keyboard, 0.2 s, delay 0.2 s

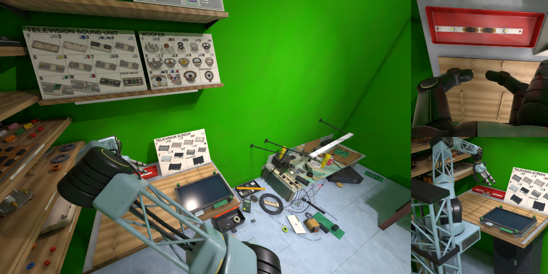R -525 699 629, -4 99 12, 91 -1 40, 24, tips 0 -25 158, 30 124 158, 0 22 160, -30 124 157. Base. Camera 841, 0 54 84, 100 0 0

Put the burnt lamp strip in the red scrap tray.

> d4 r4 s4 z22 thumb 0 -7 2 middle 0 7 2
